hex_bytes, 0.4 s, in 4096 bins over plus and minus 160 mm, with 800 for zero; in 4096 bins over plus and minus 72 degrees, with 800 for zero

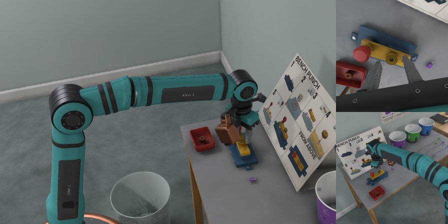R 140 1139 1241, 0 100 0, 68 0 -73, 44. Camera 1228, -7 63 78, 99 11 0

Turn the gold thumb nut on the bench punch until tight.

65B71349A8017FC8013BB
